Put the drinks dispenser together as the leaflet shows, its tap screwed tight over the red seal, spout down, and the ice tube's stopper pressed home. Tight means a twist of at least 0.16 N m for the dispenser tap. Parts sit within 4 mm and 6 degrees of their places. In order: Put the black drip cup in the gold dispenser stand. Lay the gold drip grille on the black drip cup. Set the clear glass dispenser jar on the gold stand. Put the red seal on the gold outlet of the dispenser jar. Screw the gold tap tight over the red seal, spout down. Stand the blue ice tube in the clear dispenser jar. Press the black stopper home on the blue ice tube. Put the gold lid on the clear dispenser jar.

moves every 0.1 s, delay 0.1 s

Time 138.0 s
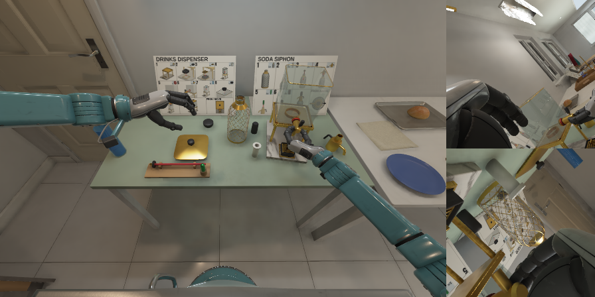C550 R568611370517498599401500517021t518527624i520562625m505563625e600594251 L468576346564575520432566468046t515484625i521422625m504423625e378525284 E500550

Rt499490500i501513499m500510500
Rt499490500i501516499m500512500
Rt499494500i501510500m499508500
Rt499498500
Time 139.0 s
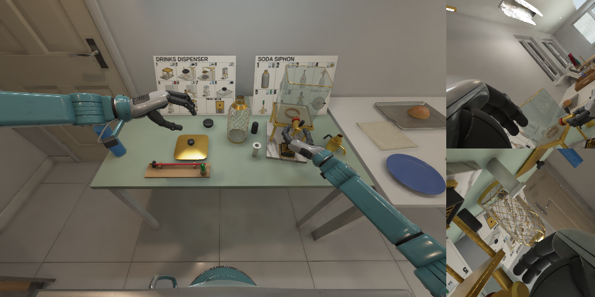C550 R568611370517498599401500517046t515516624i521577625m504577625e600594251 L468576346564575520432566468046t515484625i521422625m504423625e378525284 E500550

R497500484
R498499477501500499500
R501498473501503495500
R506496474500506491500
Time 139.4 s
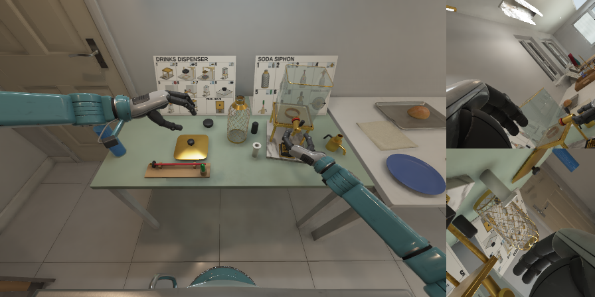C550 R567611362518498598402502518046t515516624i521577625m504578625e601595245 L468576346564575520432566468046t515484625i521422625m504423625e378525284 E500550

R511493481500508486500
R516491489500510482500
R518491495500512480500
R518491497500512480500
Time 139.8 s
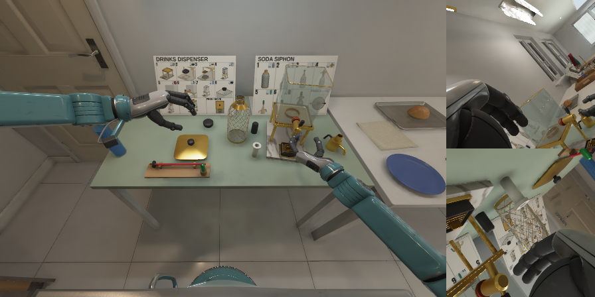C550 R572608355529493595408524530046t515516624i521577625m504578625e604594236 L468576346564575520432566468046t515484625i521422625m504423625e378525284 E500550

R518491497500512480500e501498498
R517491497500512481500e499499499
R514493498500510484500e499499500
R510495498500507489500e500500501
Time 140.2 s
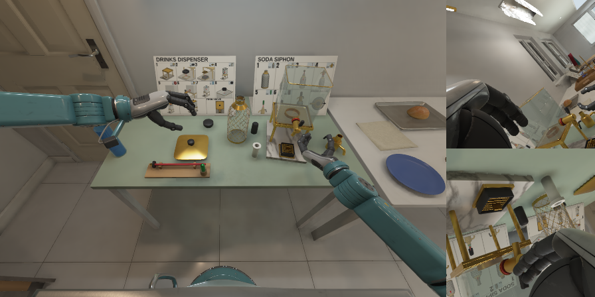C550 R580604354542483589425548545046t515516624i521577625m504578625e605593235 L468576347564575520432566468046t515484625i521422625m504423625e378525285 E500550

R506497499500504494500
hold
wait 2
Rt504502501i500504500
Rt529517498i501520499m500512503
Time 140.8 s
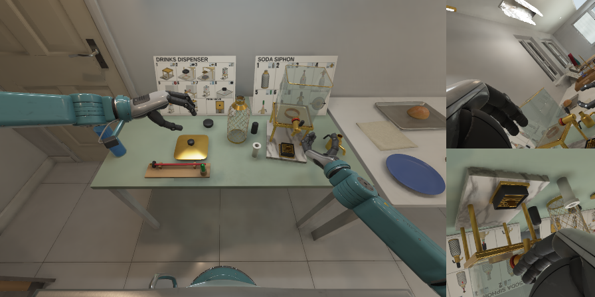C550 R583603353545480587431554548046t515516624i521577625m504578625e605592235 L468576347564575520432566468046t515484625i521422625m504423625e378525285 E500550

Rt549539486i503541491m500539500
Rt547558468i505555476m500560488
Rt518565456i504543474m500557476
Rt491552462i502520485m500534478
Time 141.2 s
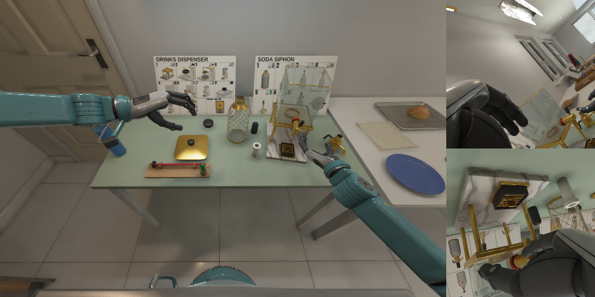C550 R583603353545480587431554548052t566552612i524620616m504618625e605592235 L468576347564575520432566468046t515484625i521422625m504423625e378525285 E500550

Rt485529478i501507492
Rt494508493i500501499m500503497
Rt499496506i501493507m500475517
Rt492489514i502483515m501420518
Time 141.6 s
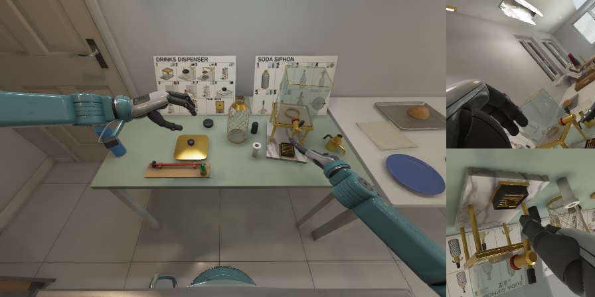C550 R583603353545480587431554548029t560602574i527641599m504651604e605592235 L468576347564575520432566468046t515484625i521422625m504423625e378525285 E500550

Rt483483517i502478516m501395478
Rt476482513i501478514m501424441
Rt482487508
Rt490494502i500492504
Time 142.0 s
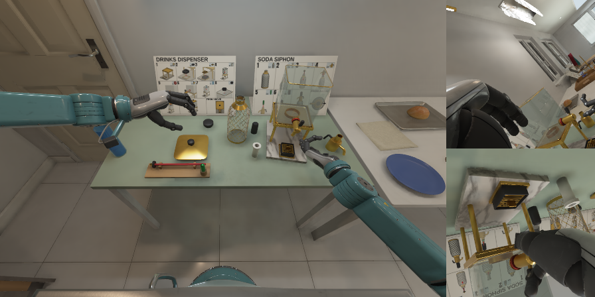C550 R583603353545480587431554548000t543585593i529618617m505542590e605592235 L468576347564575520432566468046t515484625i521422625m504423625e378525285 E500550

Rt496498501m500500493
Rt499498500
R500502506t500498500i500499500
R500505515499500500500t500499499
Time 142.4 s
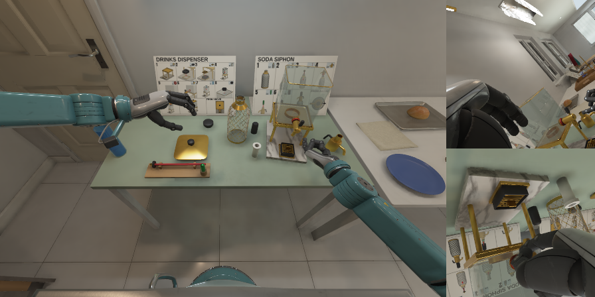C550 R583603353545480587431554548000t533579595i529610621m505540564e605592235 L468576347564575520432566468046t515484625i521422625m504423625e378525285 E500550

R501506521
R502504522
R493503518
R478506511
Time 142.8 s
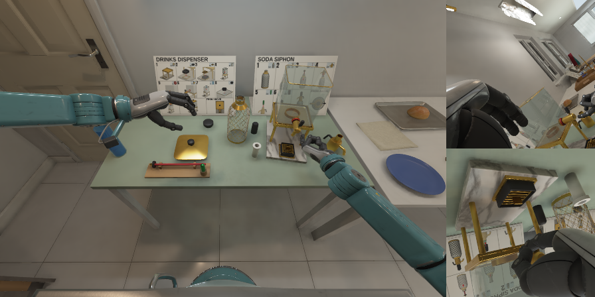C550 R583605361545480587431554548000t533578594i529610621m505540564e604593242 L468576347564575520432566468046t515484625i521422625m504423625e378525284 E500550

R470501506
R471486504
R482472503
R498465501i499501500
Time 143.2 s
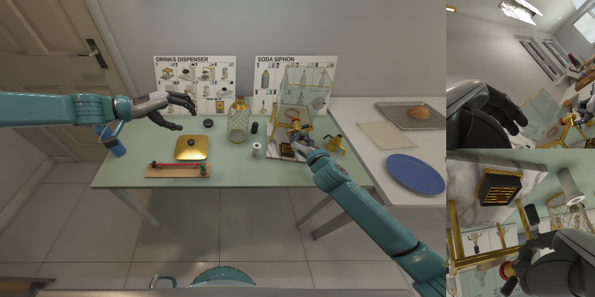C550 R573604365545480587431555548000t533578594i529609621m505540564e598596248 L468576347564575520432566468046t515484625i521422625m504423625e378525284 E500550

R515470498
R529482496
R532500496
R528517497i500497501
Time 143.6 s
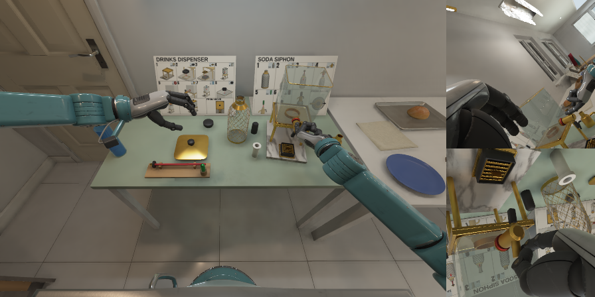C550 R577592364545481587431554548000t533578594i528612621m505540564e607589249 L468576347564575520432566468046t515484625i521422625m504423625e378525285 E500550

R516529499
R498534501i501498501
R481528503
R469514505i501501500
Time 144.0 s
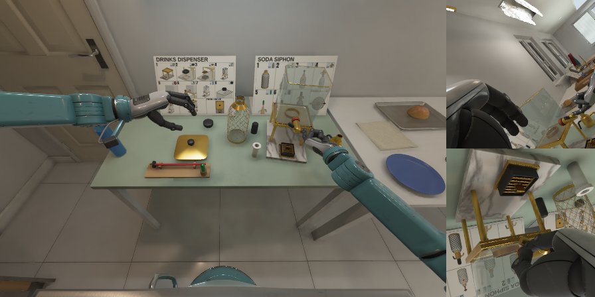C550 R584602364545480587431554548000t533578594i528608622m505540564e605592245 L468576347564575520432566468046t515484625i521422625m504423625e378525285 E500550

R467495505i501502499e481512511
R473478504
R487468503i500503499
R506466501i499502499
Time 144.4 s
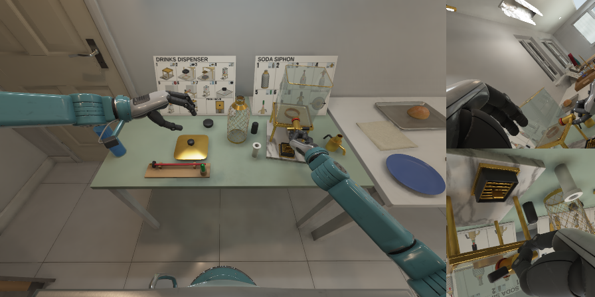C550 R572602365545481587431554548000t533578594i530609622m505540564e597597249 L468576347564575520432566468046t515484625i521422625m504423625e378525284 E500550

R522476498
R533491495i498499500
R532508494i499498501
R524525495
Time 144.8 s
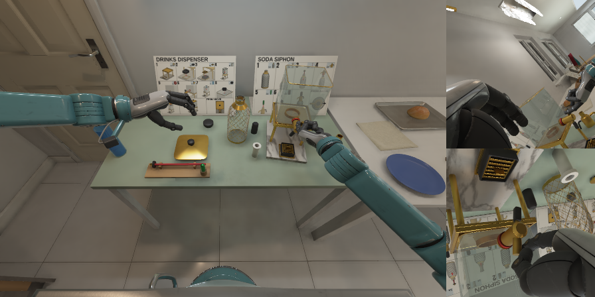C550 R579592365545481587431554548000t533578594i529612620m505540564e606589249 L468576347564575520432566468046t515484625i521422625m504423625e378525285 E500550

R507534498i500498501
R489535502i501499501
R474523504
R466504505
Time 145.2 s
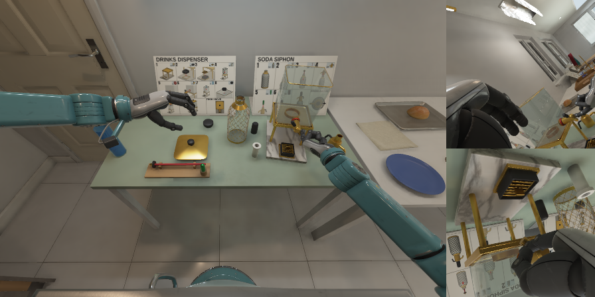C550 R583604364545480587431554548000t533578594i527608622m505540564e602594244 L468576347564575520432566468046t515484625i521422625m504423625e378525285 E500550

R469485505i501501499
R480472503i500501499
R497468501i500502499
R516470498
